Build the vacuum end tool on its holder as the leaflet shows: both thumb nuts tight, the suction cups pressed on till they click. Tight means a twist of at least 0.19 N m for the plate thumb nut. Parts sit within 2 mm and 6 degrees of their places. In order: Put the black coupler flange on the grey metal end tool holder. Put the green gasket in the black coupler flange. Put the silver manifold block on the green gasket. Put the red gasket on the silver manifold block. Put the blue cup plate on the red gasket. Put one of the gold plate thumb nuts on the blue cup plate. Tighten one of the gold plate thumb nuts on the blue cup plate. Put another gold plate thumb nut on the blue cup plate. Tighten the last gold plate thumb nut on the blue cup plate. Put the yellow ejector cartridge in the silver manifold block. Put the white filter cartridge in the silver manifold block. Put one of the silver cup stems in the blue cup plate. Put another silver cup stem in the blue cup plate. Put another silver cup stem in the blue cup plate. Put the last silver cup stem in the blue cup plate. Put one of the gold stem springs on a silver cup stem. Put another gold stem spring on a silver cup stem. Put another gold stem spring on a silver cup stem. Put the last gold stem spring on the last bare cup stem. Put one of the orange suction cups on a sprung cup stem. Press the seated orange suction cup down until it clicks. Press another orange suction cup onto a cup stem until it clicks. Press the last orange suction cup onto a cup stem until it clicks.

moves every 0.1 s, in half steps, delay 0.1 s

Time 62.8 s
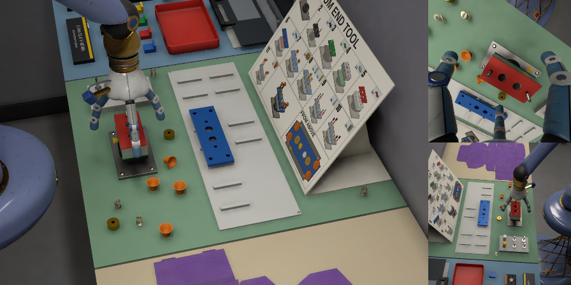C543 R456748529500599484477515596142t500418647i570541647m429541647e409632500

R503488500501506499500t500512500i494496500m505497500
R507474501500516497500t500512500i490494500m510494500
R514466505501526496500t500510500i490494500m509494500
R524468509504532496500t500507499i491495499m509495499
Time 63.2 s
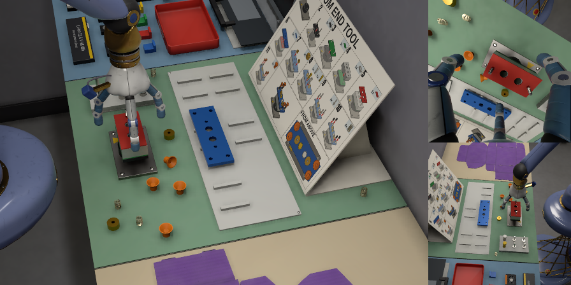C543 R457744529501599485485515598128t500429647i563536647m437536647e408631500

R534476510504536496500t500506500i490495500m509495500
R540486512504536496500t500505500i490495500m509495500
R543494515504536496500t500505500i495497500m509495500
R543500515504536496500t500506500i496497500m503498500
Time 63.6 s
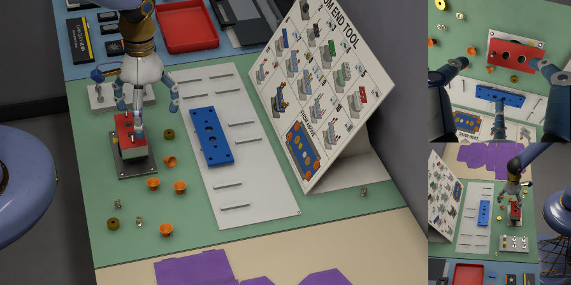C543 R465739532500599488513512598107t500436647i551530647m447530647e409632500

R543504515505536494500t500507500i497498500m503498500
R544508514505538494500t500498500i496498500m503498500
R543510512504536496500t500497500i499500500m500500499
R544510514504536496500t500502500i499500500m501499500
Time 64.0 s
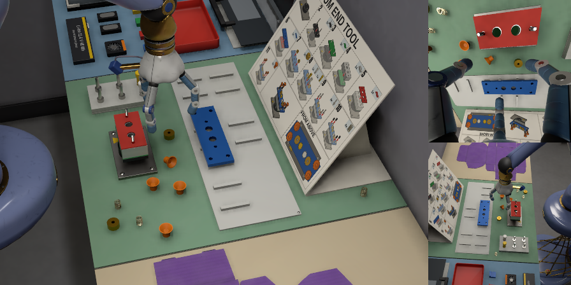C543 R476741535500600491544508590098t500439647i548528647m452528647e419636502

R544508514504536496500t500503500i498499500m502499500
R543508512504536496500t500507500i493496500m507496500
R543510512504536496500t500503500i500499500m501500500
R543510515506536497500i502501500m499501500
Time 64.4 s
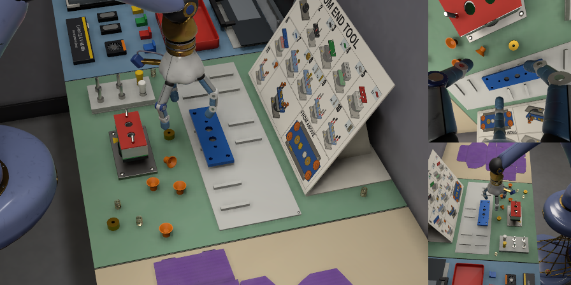C543 R485743538500600494565505576090t500444647i544526647m455526647e424640503

R542512514504536498500
R540516512504536498500
R537522513504536496500
R536526511504536496500
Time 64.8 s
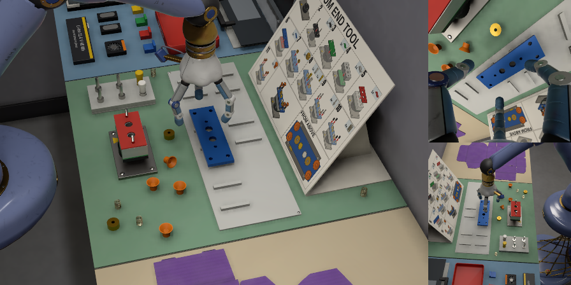C543 R494746541500600497584502555094t500445647i547527647m453527647e432646506

R530532511504536498500
R526538507504536498500
R517538505504528498500
R509536502503518500500
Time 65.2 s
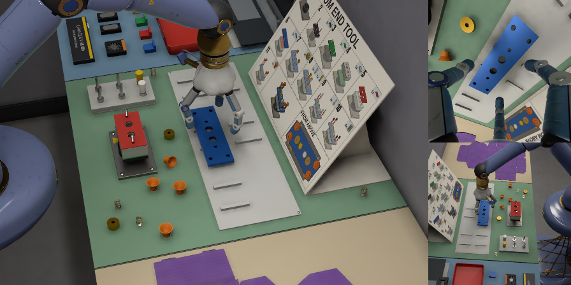C543 R501754543500600499596500530094t500445647i547528647m453527647e438652510

R504526501501510499500
hold
hold
hold
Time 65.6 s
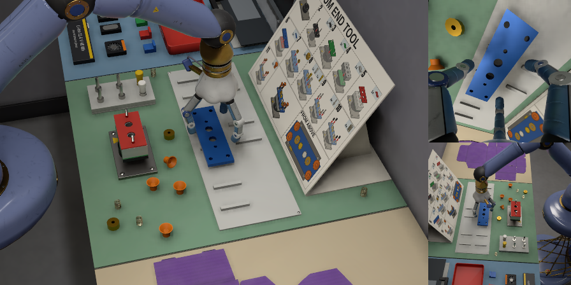C543 R502758544500600500597500523094t500445647i547528647m453527647e440654511

R500514500
R500526500
R500528503
R499524501
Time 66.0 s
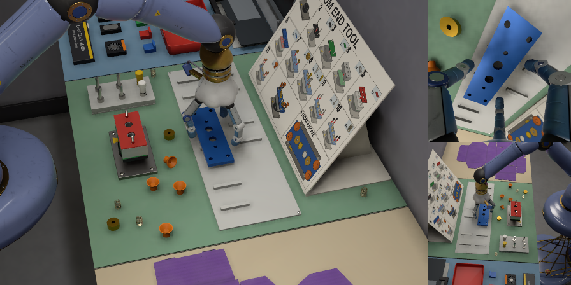C543 R502762544500600500597500523094t500445647i547528647m453527647e441655511

R499514501
R500504500
hold
Rt500502500i498499500m502499500
Rt500508500i493496500m507496500
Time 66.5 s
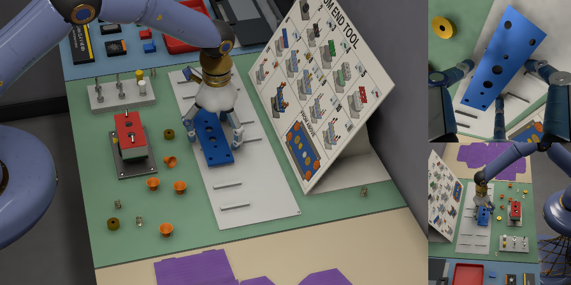C543 R502765544501600500597499524094t500445647i547528647m453527647e442657512

Rt500511500i490494500m510494500
Rt500510500i490494500m510494500
Rt500499500i490494500m510494500
Rt500501500i499499500m501499500
